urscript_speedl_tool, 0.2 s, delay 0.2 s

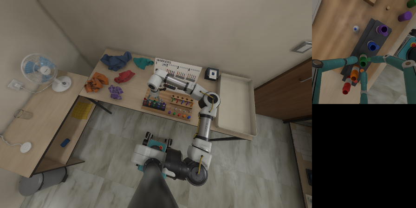R -13 873 374, 0 100 0, -26 0 -97, 33, tips 0 -23 199, 20 12 199, -20 11 199. Base. Camera 999, 0 93 36, 100 0 0

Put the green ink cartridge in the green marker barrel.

speedl(in_tool([0.206, -0.086, -0.001, 0.00, 0.00, 0.00]), a=5)
rq_move(207)
set_thumb([0.000, 0.000, 0.000])
set_index([0.000, 0.000, 0.000])
set_middle([0.000, 0.000, 0.000])
set_base([0.000, 0.000, 0.00])
